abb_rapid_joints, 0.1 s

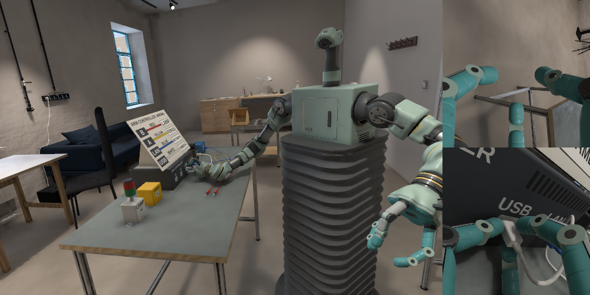R joints -8 44 -6 94 -15 -97 -144, 370 -683 47, 28 -96 -7, -96 -28 4, 19, tips 0 -24 145, 15 0 144, -14 -2 144. L joints -11 62 22 128 79 -75 -142, 465 422 188, 78 -14 -62, 61 -10 79, 46, tips 0 31 147, 26 -15 146, -27 -15 146. Torso joints 421. Base. Camera 949 618 546, -51 -82 -27, -83 55 -9
T_ROB_R: MoveAbsJ [-8.2,44.4,-5.9,94.1,-15.0,-96.6,-143.9], vmax, fine, tool0;
T_ROB_R: g_MoveTo 19.3;
T_ROB_R: Set_thumb [0.0,-23.8,144.7];
T_ROB_R: Set_index [15.2,-0.2,144.2];
T_ROB_R: Set_middle [-14.0,-1.6,143.8];
T_ROB_L: MoveAbsJ [-11.0,61.8,22.0,128.5,79.2,-75.1,-141.9], vmax, fine, tool0;
T_ROB_L: g_MoveTo 45.6;
T_ROB_L: Set_thumb [0.0,31.0,146.7];
T_ROB_L: Set_index [26.5,-15.0,146.5];
T_ROB_L: Set_middle [-26.8,-15.5,146.3];
Set_torso [421.2];
Set_base [0.0,0.0,0.0];

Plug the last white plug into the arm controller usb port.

T_ROB_R: MoveAbsJ [-8.6,44.2,-5.8,95.0,-15.2,-97.2,-144.0], vmax, fine, tool0;
T_ROB_R: g_MoveTo 56.4;
T_ROB_R: Set_thumb [0.0,-43.5,146.7];
T_ROB_R: Set_index [26.6,13.3,146.3];
T_ROB_R: Set_middle [-34.9,17.4,145.3];
T_ROB_L: MoveAbsJ [-10.8,61.8,21.7,128.5,79.2,-75.2,-141.8], vmax, fine, tool0;
T_ROB_L: Set_thumb [0.0,31.4,146.6];
T_ROB_L: Set_index [25.9,-14.6,146.3];
T_ROB_L: Set_middle [-26.8,-15.4,146.4];
Set_base [0.1,-0.1,0.0];
